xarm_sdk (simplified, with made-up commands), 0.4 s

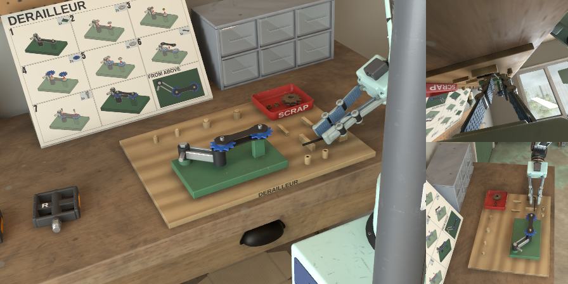R 430 -109 925, -1 88 -47, -100 -1 0, 22. Base. Camera -425 452 1555, 79 -29 -53, -40 -91 -9
arm.set_servo_cartesian([429.6, -109.3, 924.8, -179.7, 62.1, -89.2])
arm.set_gripper_position(135)
base.move(0.0, 0.0, 0.0)

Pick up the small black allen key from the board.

arm.set_servo_cartesian([429.0, -108.9, 916.8, -179.6, 62.0, -89.1])
base.move(0.0, -0.1, 0.0)
